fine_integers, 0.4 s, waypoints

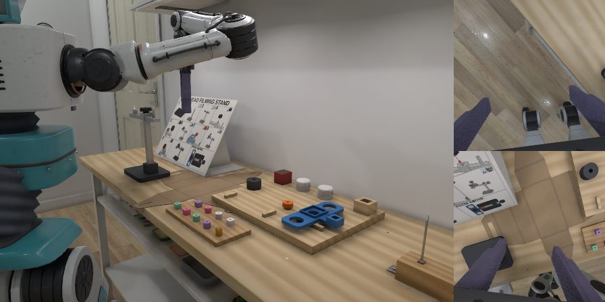R 329 -400 256, 0 1 -100, -99 -13 -1, 74. L 508 92 247, 0 0 -100, 0 -100 0, 128. Base. Camera -729 -469 359, 97 -5 -23, -6 -100 -1
32870,-39959,25553,-23553,20649,29,7402,50773,9159,24680,31411,7,-8,12800,0,0,0

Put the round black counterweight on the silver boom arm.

26344,-50707,18151,-19693,24537,-16,7402,50807,9217,24658,31416,7,-4,12800,2,-2,-1
